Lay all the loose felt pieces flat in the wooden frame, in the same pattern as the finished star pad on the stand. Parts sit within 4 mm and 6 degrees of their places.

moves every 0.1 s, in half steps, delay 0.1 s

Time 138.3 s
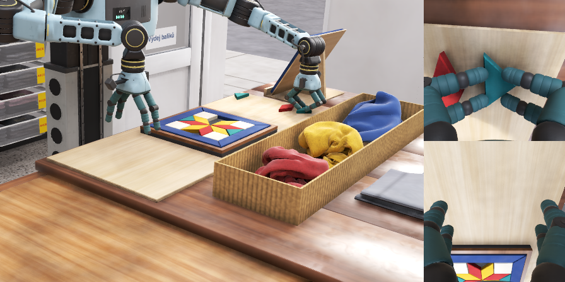C520 R456625625500600500418500558112t519434631i519566631m481566631r481434631e381562615 L585647741500600500584500446013t519515609i519486608m481486608r481515609e531574792

L482458490500510500500
L463452475499524502500
L438446457499542502500
L411450439500562500500
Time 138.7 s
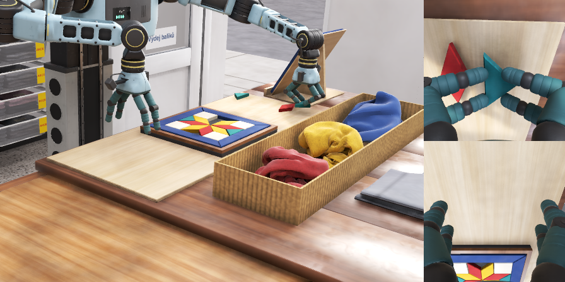C520 R456625625500600500418500558112t519434631i519566631m481566631r481434631e381562615 L582641739500600500581500441013t519515609i519486608m481486608r481515609e531572795

L386462422500578500500
L370476413500590500500
L363488405501594503500
L361494404501596503500
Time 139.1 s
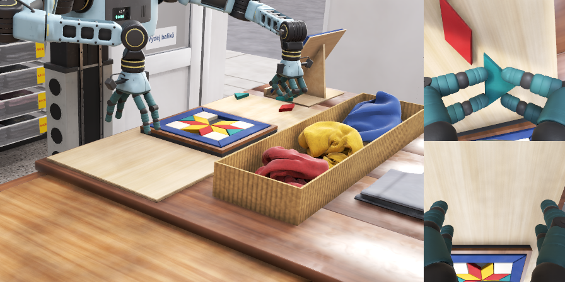C520 R456625625500600500418499558112t519434631i519566631m481566631r481434631e381562615 L565634727501600500550499413012t519515609i519486608m481486608r481515609e531570795

L359500403501598503500e510512437
L361504404499596502500e509512430
L364508408499594502500
L376510415499586502500
